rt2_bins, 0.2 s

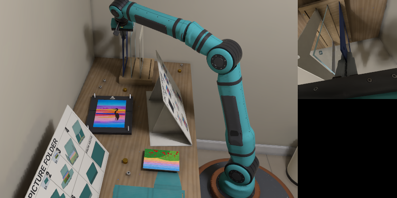R 861 132 270, 32 -32 -89, 69 72 -1, 2. Base. Camera -342 1015 1001, 59 -53 -61, -65 -76 4

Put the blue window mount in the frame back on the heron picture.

0 127 128 144 128 128 128 255 128 128 128
